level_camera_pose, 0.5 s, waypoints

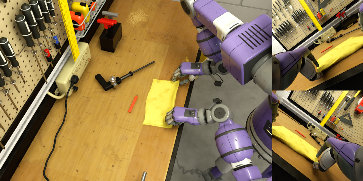R 174 1038 832, -41 91 8, -89 -42 18, 10, tips 15 29 124, 15 64 125, 6 44 75, -10 40 66. L 129 1037 619, -41 91 9, 89 42 -18, 10, tips 15 -29 124, 15 -64 125, 7 -43 74, -10 -40 66. Camera 1062, -1 80 60, 100 2 0
R544759458459591508411458518010t500500500i500500500m500500500r500500500 L532759405459591509589542482010t500500500i500500500m500500500r500500500

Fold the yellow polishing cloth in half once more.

R545752459462593503407463494011i500501500r500499500 L533750400459591509589542482011m500499501r500501500
